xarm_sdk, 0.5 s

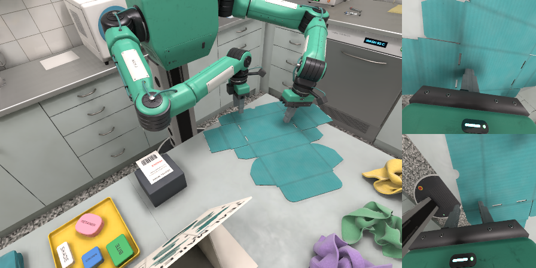R 410 52 39, 4 -2 -100, 95 -32 5, 45. L 575 159 21, -9 -25 -97, -31 -91 26, 0. Camera 997 -460 625, -64 35 -68, 55 83 -10
right.set_servo_cartesian([409.8, 52.0, 38.9, 177.4, 0.2, 71.6])
right.set_gripper_position(344)
left.set_servo_cartesian([575.3, 159.4, 20.9, 164.8, 0.3, -18.7])
left.set_gripper_position(0)

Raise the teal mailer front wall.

right.set_servo_cartesian([408.8, 50.7, 39.0, 177.4, 0.3, 71.6])
left.set_servo_cartesian([574.4, 158.1, 17.3, 164.9, 0.3, -18.7])
